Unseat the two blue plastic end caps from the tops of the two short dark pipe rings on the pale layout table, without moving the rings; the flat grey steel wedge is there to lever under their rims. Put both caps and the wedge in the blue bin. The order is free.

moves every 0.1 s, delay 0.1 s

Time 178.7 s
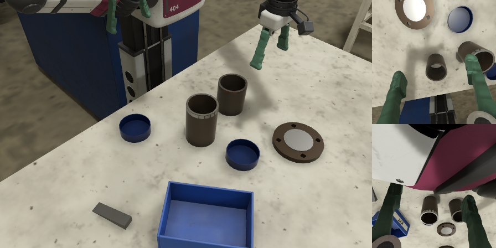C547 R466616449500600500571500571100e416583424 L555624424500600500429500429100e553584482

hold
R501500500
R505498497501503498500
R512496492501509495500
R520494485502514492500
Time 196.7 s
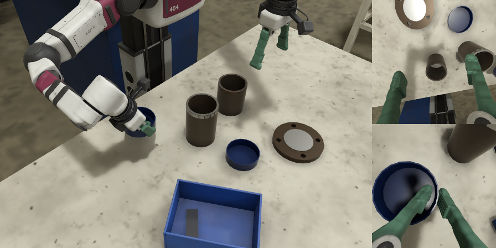C547 R481668399538588528554504416009e417628421 L555624424500600500429500429100e553585482

R518484451493527503500
R515484450492527501500
R512484448491528500500
R512485446491529498500
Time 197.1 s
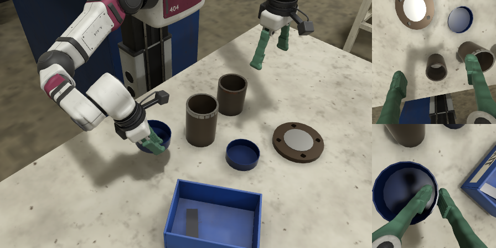C547 R487662380541591508521499402009e424628416 L555624424500600500429500429100e553585482

R513487446491529497500
R514490446492529496500
R516492448494529495500
R521495453496530493500
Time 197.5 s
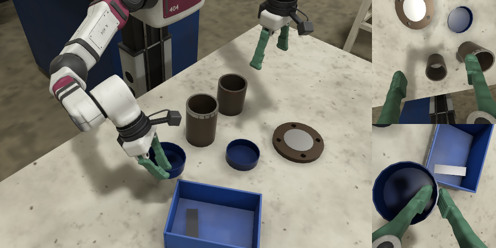C547 R492656356541589480478488403009e434627411 L555624424500600500429500429100e553585482

R526499459499530493500
R535505467501528493500
R542512476503526494500
R543522487504521496500
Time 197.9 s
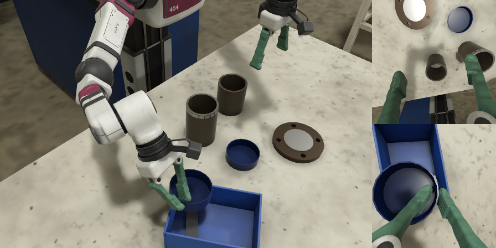C547 R503656338537585462438493422009e452626407 L555624424500600500429500429100e553585482

R539529496503515497500
R526533500501509498500
R512535501500504499500
R503532500
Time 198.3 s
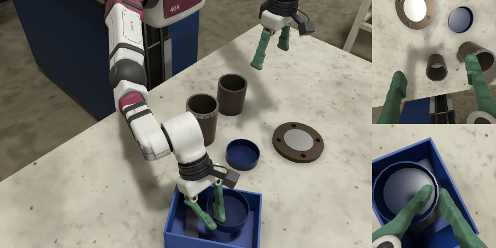C547 R521670334532585459421500439009e471628407 L556624424500600500429500429100e553585482

R499527499500501500500
R499521500
R500516500499500500514
R500509501499500500511
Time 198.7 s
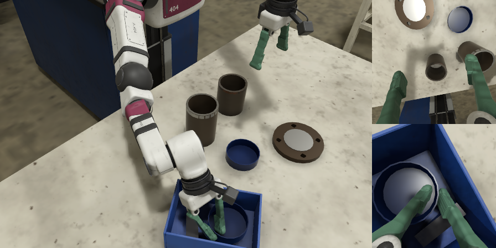C547 R520681334531585459420501440009e473630408 L555624424500600500429500429100e553584482

hold
hold
hold
R500500500
